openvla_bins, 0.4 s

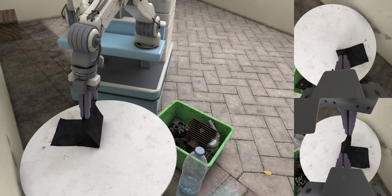R -187 -6 779, 5 100 7, -100 6 -4, 3. L -195 50 702, -13 84 52, -97 -21 10, 3. Camera 960, 4 -78 -62

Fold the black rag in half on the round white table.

87 152 153 132 134 142 2 87 153 154 131 125 125 3
